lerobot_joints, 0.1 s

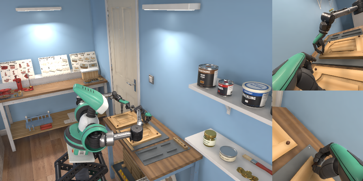R joints 103 9 -84 80 55 -68 55, 621 122 60, 4 6 -100, 93 36 6, 6, tips 15 37 124, 23 58 124, 6 57 125, -10 42 57, -22 41 52. L joints 136 95 -116 109 135 -55 -40, 495 305 108, 6 -41 -91, -68 65 -34, 72, tips 15 12 123, 15 -105 124, 6 -44 74, -10 -40 66, -21 -40 59. Torso joints 129. Base. Camera -81 -1460 1089, 33 86 -38, 93 -37 -2
{"right_j1.pos": 103.3, "right_j2.pos": 9.5, "right_j3.pos": -83.5, "right_j4.pos": 80.1, "right_j5.pos": 55.4, "right_j6.pos": -67.8, "right_j7.pos": 54.6, "right_grip.pos": 6, "right_thumb_x.pos": 15.0, "right_thumb_y.pos": 36.9, "right_thumb_z.pos": 124.3, "right_index_x.pos": 23.3, "right_index_y.pos": 58.0, "right_index_z.pos": 124.1, "right_middle_x.pos": 5.6, "right_middle_y.pos": 57.0, "right_middle_z.pos": 125.3, "right_ring_x.pos": -10.5, "right_ring_y.pos": 42.0, "right_ring_z.pos": 57.3, "right_little_x.pos": -21.7, "right_little_y.pos": 41.3, "right_little_z.pos": 52.2, "left_j1.pos": 136.5, "left_j2.pos": 95.0, "left_j3.pos": -116.0, "left_j4.pos": 108.8, "left_j5.pos": 134.6, "left_j6.pos": -54.5, "left_j7.pos": -40.3, "left_grip.pos": 75, "left_thumb_x.pos": 15.3, "left_thumb_y.pos": 12.1, "left_thumb_z.pos": 123.1, "left_index_x.pos": 15.3, "left_index_y.pos": -105.5, "left_index_z.pos": 123.8, "left_middle_x.pos": 6.0, "left_middle_y.pos": -43.6, "left_middle_z.pos": 74.0, "left_ring_x.pos": -9.8, "left_ring_y.pos": -40.3, "left_ring_z.pos": 65.7, "left_little_x.pos": -21.4, "left_little_y.pos": -39.5, "left_little_z.pos": 59.0, "t1.pos": 129.5, "forward.pos": 0.0, "left.pos": 0.0, "turn_left.pos": 0.0}

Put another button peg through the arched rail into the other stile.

{"right_j1.pos": 103.1, "right_j2.pos": 9.4, "right_j3.pos": -83.6, "right_j4.pos": 80.0, "right_j5.pos": 55.2, "right_j6.pos": -67.6, "right_j7.pos": 54.7, "right_grip.pos": 0, "right_thumb_x.pos": 14.2, "right_thumb_y.pos": 42.8, "right_thumb_z.pos": 121.9, "right_index_x.pos": 22.5, "right_index_y.pos": 57.4, "right_index_z.pos": 123.8, "right_middle_x.pos": 6.3, "right_middle_y.pos": 52.0, "right_middle_z.pos": 123.4, "right_ring_x.pos": -10.7, "right_ring_y.pos": 42.2, "right_ring_z.pos": 57.1, "right_little_x.pos": -21.0, "right_little_y.pos": 40.4, "right_little_z.pos": 53.0, "left_j1.pos": 136.5, "left_j2.pos": 95.0, "left_j3.pos": -116.0, "left_j4.pos": 108.7, "left_j5.pos": 134.6, "left_j6.pos": -54.5, "left_j7.pos": -40.4, "left_grip.pos": 74, "left_thumb_x.pos": 15.4, "left_thumb_y.pos": 11.4, "left_thumb_z.pos": 122.8, "left_index_x.pos": 15.4, "left_index_y.pos": -105.8, "left_index_z.pos": 123.7, "left_middle_x.pos": 6.0, "left_middle_y.pos": -43.7, "left_middle_z.pos": 73.7, "left_ring_x.pos": -9.8, "left_ring_y.pos": -40.3, "left_ring_z.pos": 65.8, "left_little_x.pos": -21.3, "left_little_y.pos": -39.5, "left_little_z.pos": 59.1, "t1.pos": 129.5, "forward.pos": -0.1, "left.pos": 0.0, "turn_left.pos": 0.0}
